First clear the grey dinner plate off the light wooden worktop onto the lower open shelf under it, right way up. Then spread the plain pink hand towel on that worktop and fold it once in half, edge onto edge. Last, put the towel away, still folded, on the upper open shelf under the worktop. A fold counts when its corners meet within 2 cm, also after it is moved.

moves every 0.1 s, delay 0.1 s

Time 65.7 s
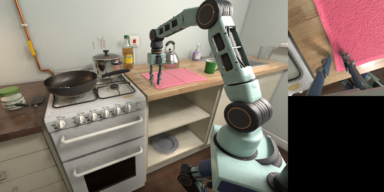C528 R518593468500600500594500533035e562498395

R500503500500500500489
R500503500
R500504500
hold
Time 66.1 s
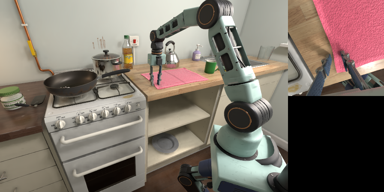C528 R519593468500600500594500533030e562498395

hold
R499503499499500500497
hold
hold
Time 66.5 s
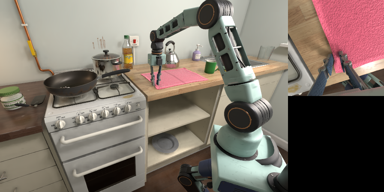C528 R519593468500600500594500533021e562498395

R499503499499500500490
hold
R499504499
hold
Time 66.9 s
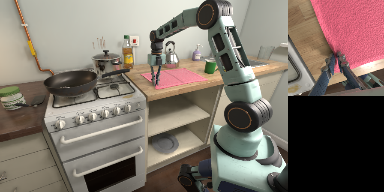C528 R519594468501600500594499533011e562498395

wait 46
R499503499500500500494
R499504499500500500494
R499504499499500501495
hold
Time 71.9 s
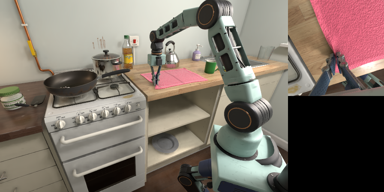C528 R519594468501600501594499533005e562498395

hold
hold
R499503499500500500490
hold
